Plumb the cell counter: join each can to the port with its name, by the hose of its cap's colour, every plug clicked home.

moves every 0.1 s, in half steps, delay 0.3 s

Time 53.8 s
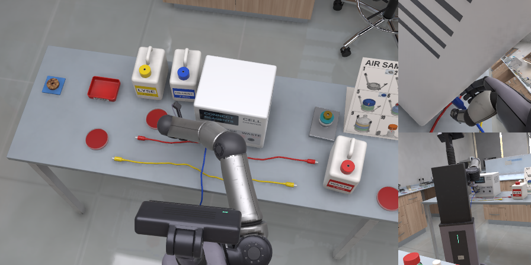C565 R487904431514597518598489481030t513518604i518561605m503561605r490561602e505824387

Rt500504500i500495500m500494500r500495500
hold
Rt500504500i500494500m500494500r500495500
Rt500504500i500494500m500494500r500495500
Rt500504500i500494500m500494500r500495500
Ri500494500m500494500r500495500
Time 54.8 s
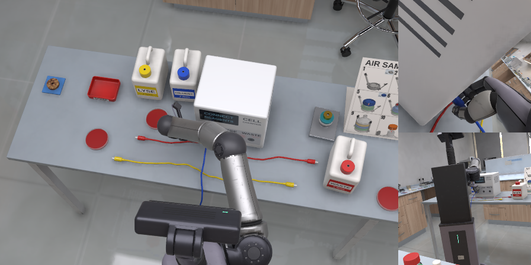C565 R487904431514597518598489481014t513524604i518551606m503550606r490552602e505824387

Rt502520492i499489494m501495496
Rt502524491i499485494m501492496r500497500
hold
hold
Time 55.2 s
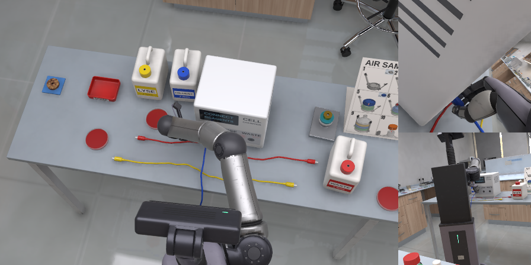C565 R487904431514597518598489481011t513525605i518549606m503548606r490544603e505824387

Rr500497499
Rt502524491i499485494m500492497
R498498501
R500498504
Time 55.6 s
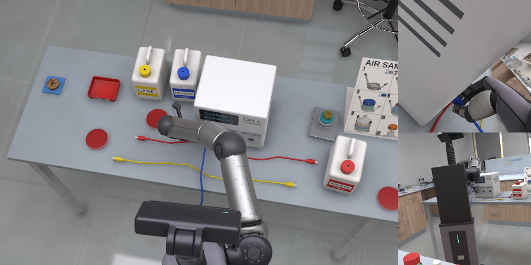C565 R487904431514597518598489481009t513526604i518548606m504547605r490543603e505824387

R499498509
R501498513
R502500514
R503500516
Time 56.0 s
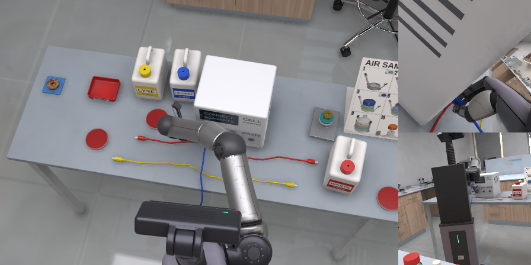C565 R487904431514597518598489481009t513526604i517548606m503547606r489543603e505825387

R503500516
R501498517i500484494m501491496r501495498
R500498515
R501498513
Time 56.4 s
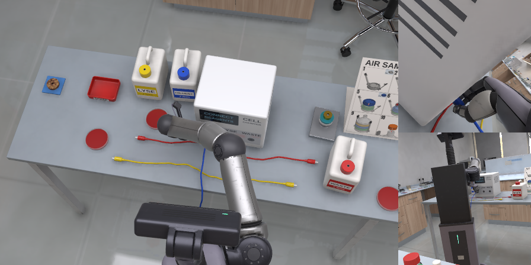C565 R487904431514597517598489481009t512526604i517548606m503547606r489543603e505825387

hold
hold
hold
R503498516
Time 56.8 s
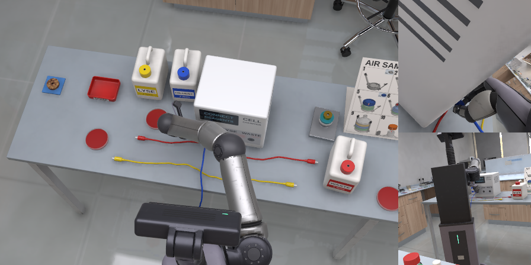C565 R487903432514597517598489481009t512526604i517548606m503547606r489542603e504826387

R502498519
hold
R502500519t504526490i499484493
hold
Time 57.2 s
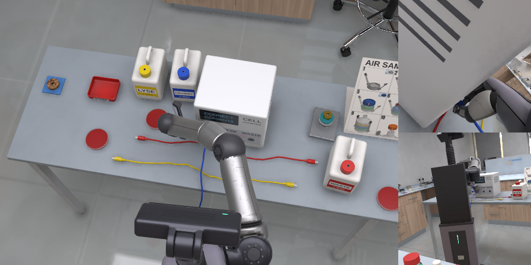C565 R487903432514597517598489481009t512526604i518548606m503547606r489542603e504826387

R503502516
hold
hold
hold
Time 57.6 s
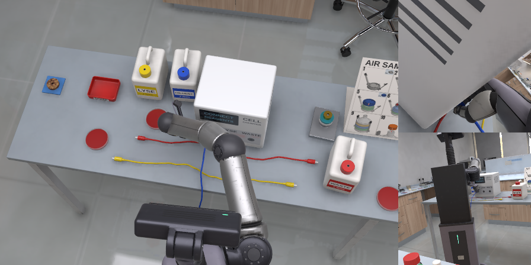C565 R487903433514598517598489481009t510525604i517547606m503547606r489543603e504826387

hold
R501500517
R502500519
hold
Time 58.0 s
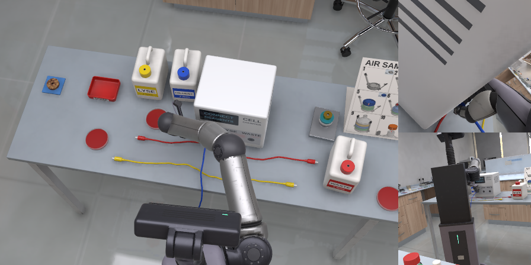C565 R487903433514597517598489481009t510525604i517547606m503547606r489543603e505826387

R502502519
hold
hold
hold
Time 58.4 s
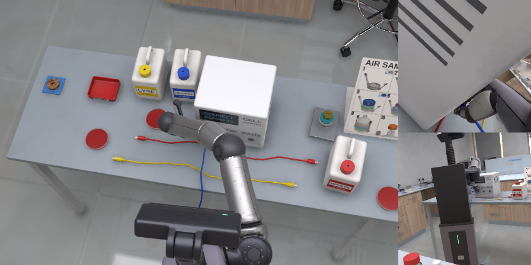C565 R488903433514598517598489481009t509525604i517547606m503547606r489543603e504826387

hold
R499502509
R497500503
R497500499
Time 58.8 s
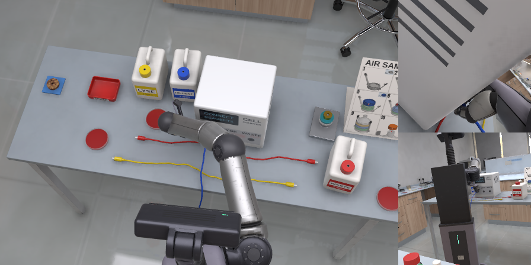C565 R488903433514597517598489481009t508525604i517547606m503547606r489543603e504826387

R497500497
hold
Rt506525491m501490496
Rt505518494i500491496m501496497r500501499
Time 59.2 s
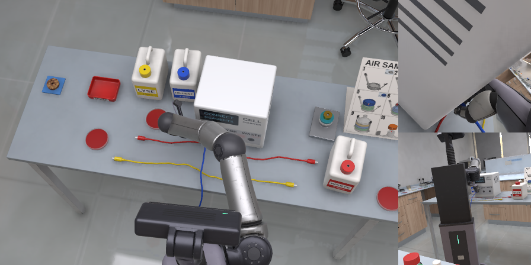C565 R487903433514597518598489481009t509525604i517547606m503547606r489543603e505826387

R498502501t503504499i500505500m500507500r499509500
Rt503494500i500512499m500511499r500517500
Rt503492500m500510499r500513499
Rt503491500i500510499m500509499r501507499
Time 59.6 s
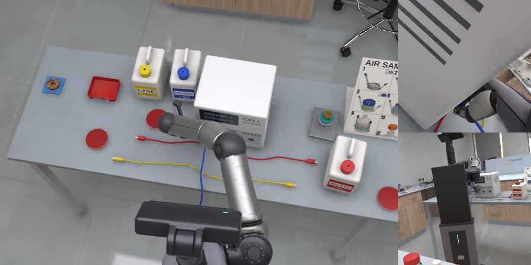C565 R487903433514597518598489481010t510525604i518548606m503547606r489543603e505825387

Rt501495500i500505500m500505500r501505499
Rt500499500i500502500
R498496496
R498484494
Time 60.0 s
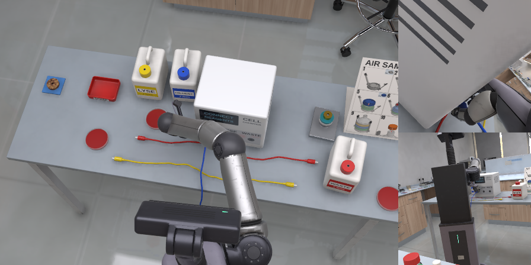C565 R487904433514597518598489481027t513519604i518559605m503558605r489557602e505825387

R494472487
R488466466
R483466444
R482472434
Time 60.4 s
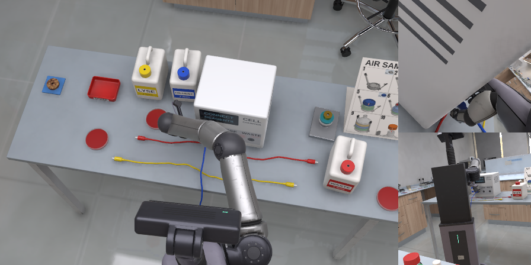C565 R487903433514597518598489481030t513518604i518561605m503561605r490561602e505825387

R483478435
R487484449
R491490463
R495494478
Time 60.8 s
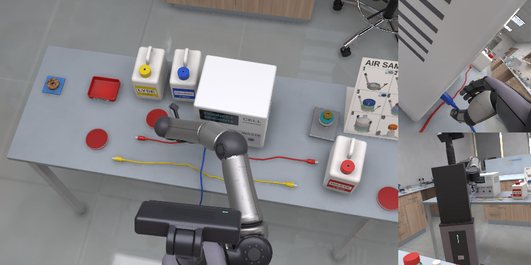C565 R485898426514597518598490481030t513518604i518561605m503561605r490561602e506819385

R497496488
hold
hold
hold
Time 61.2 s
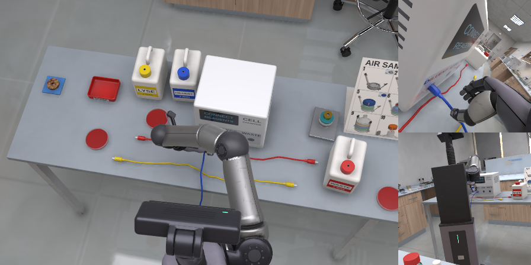C565 R483896419514597518598489481030t513518604i518561605m503561605r490561602e506816383

hold
hold
hold
B500503499
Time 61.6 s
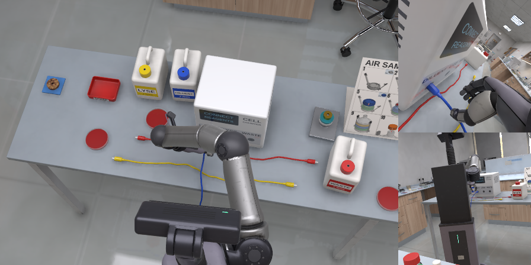C565 R483896418514597518598489481030t513518604i518561605m503561605r490561602e506816383

B501510497
B502521494
B503532490
B503542487
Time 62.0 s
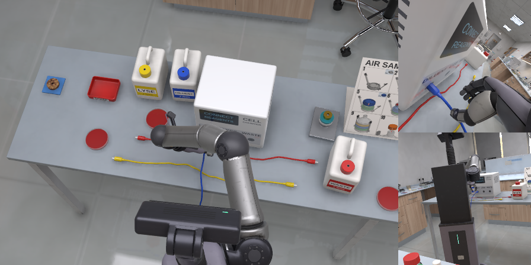C565 R483896418514597518598490480030t513518604i518561605m503561605r490561602e506816383

B504550485
B505557483
B506563481
B506567479
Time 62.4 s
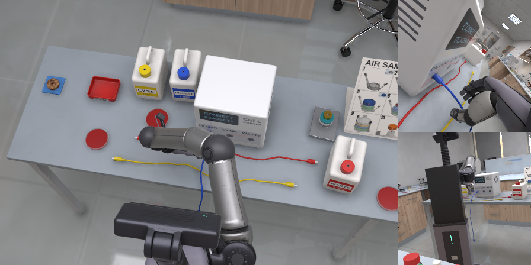C565 R472896416515597517597489478030t513518604i518561605m503561605r490561602e496816381

B506570478
B507571478
B507571479
B506568479
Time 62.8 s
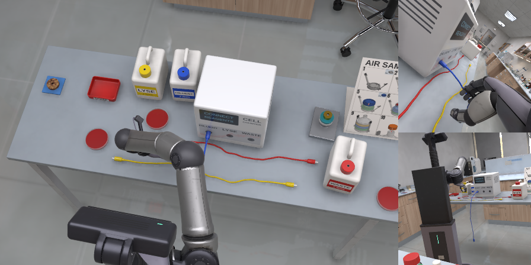C565 R453896413516597517595489472030t513518604i518561605m503561605r490561602e476816377

B505563480
B505558482
B505551485
B504542487
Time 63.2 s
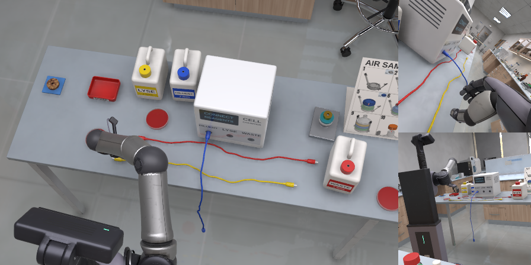C565 R431896411517597516594489466030t513518604i518561605m503561605r490561602e452816373

B503532490
B501523493
B500512497
hold
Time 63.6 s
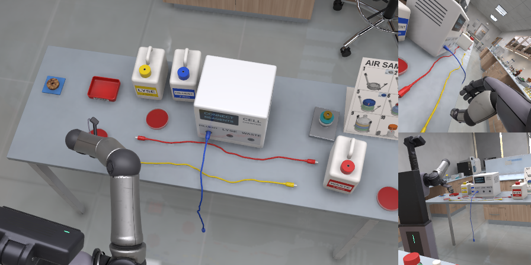C565 R416896410518597515592489462030t513518604i518561605m503561605r490561602e434816372

hold
hold
hold
hold
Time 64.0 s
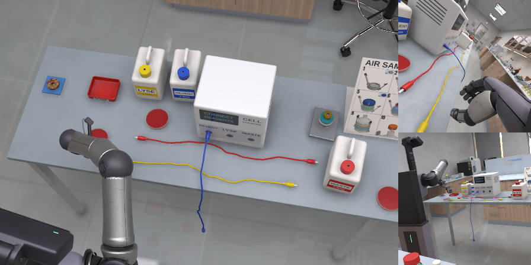C565 R413896410518597515592489462030t513518604i518561605m503561605r490561602e429816371

R507502497500492500500
R519506498501484502500
R536508498499472503500
R549508498498462501500
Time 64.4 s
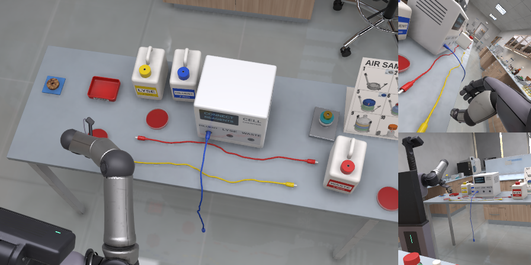C565 R413896410517597515592489462030t513518604i518561605m503561605r490561602e429816371

R561504496497456497500
R569500494497452493500
R573494493494454487500
R575490492493454483500
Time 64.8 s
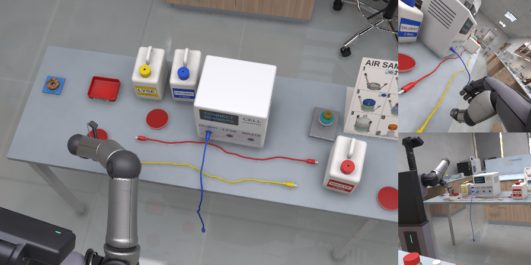C565 R420897410514598517597490478030t513518604i518561605m503561605r490561602e434814370

R576486494494456481500
R574484495493456479500
R574482495493458479500
R573482493492458477500
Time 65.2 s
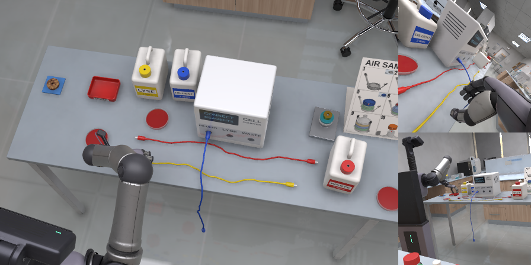C565 R433897409516597518598483505030t513518604i518561605m503561605r490561602e443809365

R573480493493460475500
R573478493495460474500
R575478492495460474500
R579480490495460474500
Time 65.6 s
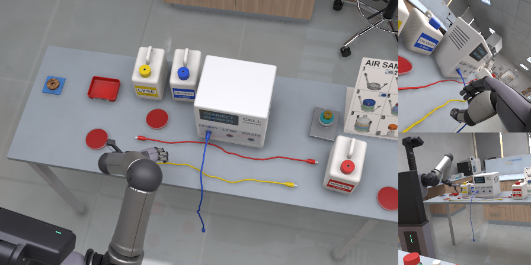C565 R446894409523595519591472531030t513518604i518561605m503561605r490561602e450804360

R582482489494460472500
R584482488496460471500
R583482486498460470500
R585484485499460472500
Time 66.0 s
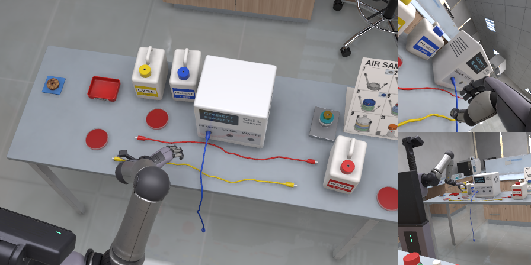C565 R459890408533592523576460552030t513518604i518561605m503561605r490561602e455800353

R584486483501460471500
R584486483500462470500
R584488482502462469500e541504459
R585490481502462469500e541508463
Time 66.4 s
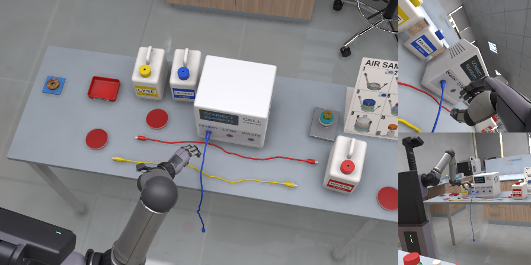C565 R474888406541586530554450568030t513518604i518561605m503561605r490561602e461797345

R586492478504462470500e526508480
R585494475506464469500e507508506
R581498472506466467500e499516524
R572500469506468463500e510526524
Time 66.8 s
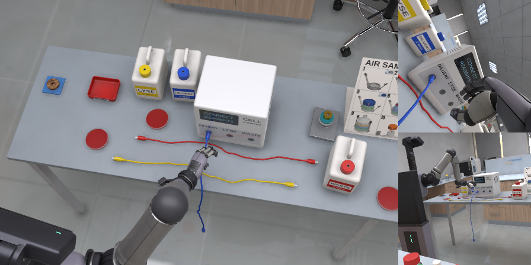C565 R490885404548577541528442577030t513518604i518561605m503561605r490561602e467797338

R556508463504470459500
R538516457503476457500
R510524452501484456500
R482532453500492454500e530548520
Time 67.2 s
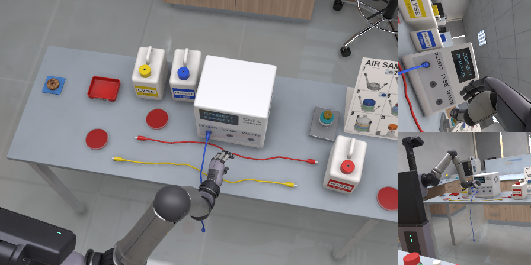C565 R503885399553566554500437578030t513518604i518561605m503561605r490561602e468799340

R453548451499496452500e540564518
R437564449498496451500e548584521
R430582447496490454500e551606522
R429594446494484455500e561620500
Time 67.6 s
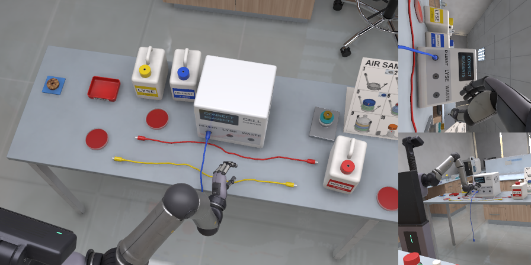C565 R505889392563551559476440576030t513518604i518561605m503561605r490561602e473806344

R432604448491478458500e572630465
R436610451490474461500e580630427
R440616452489470463500e573628406
R443616453488470466500
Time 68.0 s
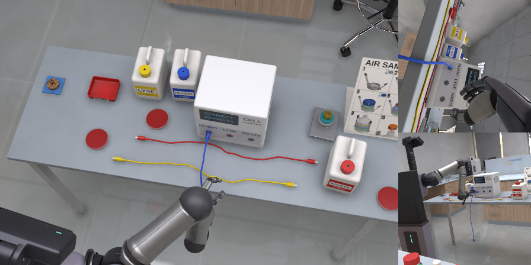C565 R494903383570534563457451575030t513518604i518561605m503561605r490561602e481822347

R455600461488472472500e538604386
R466578471490476476500
R475564478491478480500
R472564480490480482500
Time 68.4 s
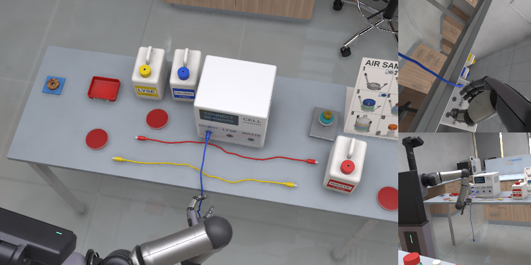C565 R484922375566523572436466569030t513518604i518561605m503561605r490561602e494845333

R464580476487476480500
R459596470485472476500
R459598465487472475500
R460590467489474479500
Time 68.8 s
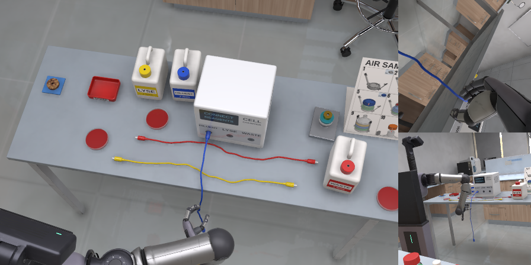C565 R479933371559519578425478562030t513518604i518561605m503561605r490561602e495856328

R469568474490480482500
R477548482493486488500
R487526490495492493500
hold
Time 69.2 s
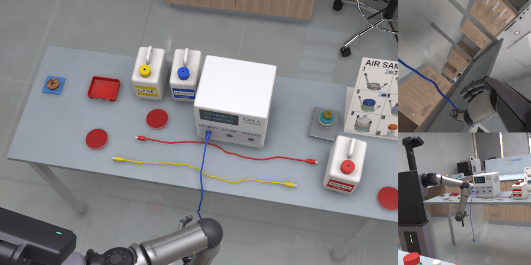C565 R472949366549517586414493550030t513518604i518561605m503561605r490561602e487870339

hold
hold
hold
hold
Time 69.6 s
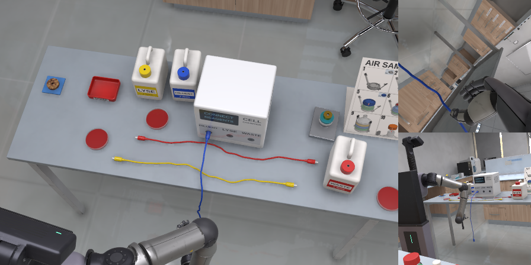C565 R470954364545517588411498546030t513518604i518561605m503561605r490561602e483875340

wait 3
R498500501e504500494
R498506501e504506494
R500516500499500498500e504514494
R500528500e502526499
R500538500e502538499
R498546501e500548500
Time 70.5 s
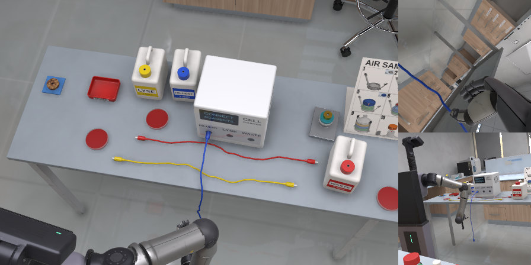C565 R470955364545518587411498546030t513518604i518561605m503561605r490561602e484875340

R498554501e498556501
R498564501e494564501
R498562501e496562500
R498558501e496560500
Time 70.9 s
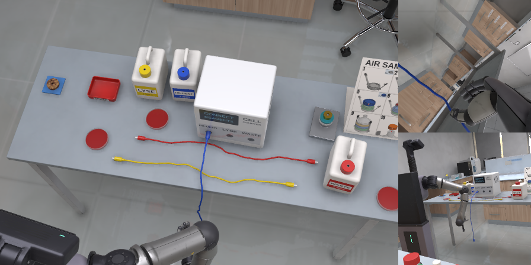C565 R470961364545518587411499546030t513518604i518561605m503561605r490561602e484881340

R499550498e500552500
R499550498e500552500
R499550498e500552500
R498550501e500552500
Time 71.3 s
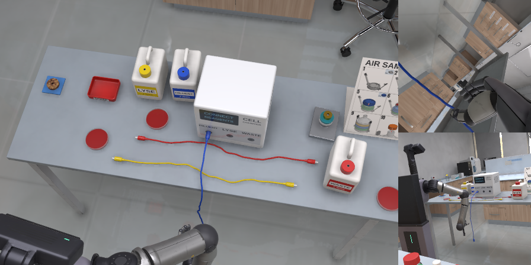C565 R470972364545518587411499546030t513518604i518561605m503561605r490561602e483892340

R498552501e500554500
R498550501e502552499
R498552501e500554500
R500550500e500552500
